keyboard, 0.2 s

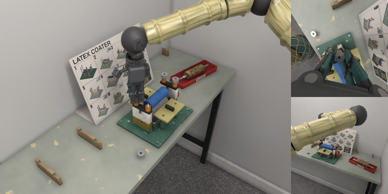R -35 618 762, 0 100 0, -22 0 98, 24. Base. Camera 792, 0 63 77, 100 0 0

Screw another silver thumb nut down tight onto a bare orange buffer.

> e22 x24
